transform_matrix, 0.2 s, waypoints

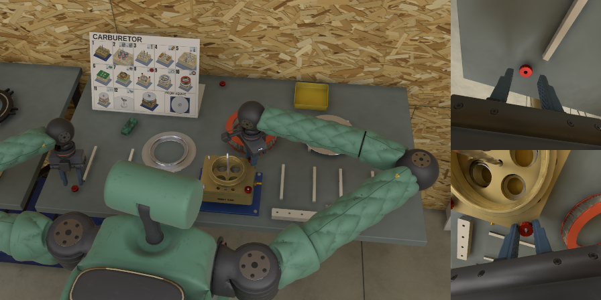R 569 -146 114, 0 -1 -100, 78 62 0, 23. L 415 445 41, -22 -5 -97, 24 -97 0, 42. Base. Camera -575 -334 1512, 63 15 -76, 21 -98 -2
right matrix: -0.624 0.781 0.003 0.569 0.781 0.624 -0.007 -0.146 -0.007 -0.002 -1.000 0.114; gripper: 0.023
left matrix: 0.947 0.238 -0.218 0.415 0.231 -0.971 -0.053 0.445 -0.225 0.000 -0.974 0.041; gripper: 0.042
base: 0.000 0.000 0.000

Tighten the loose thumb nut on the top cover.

right matrix: -0.054 0.999 -0.004 0.567 0.999 0.054 0.000 -0.145 0.000 -0.004 -1.000 0.115; gripper: 0.032
left matrix: 0.946 0.238 -0.219 0.415 0.231 -0.971 -0.053 0.445 -0.225 0.000 -0.974 0.041
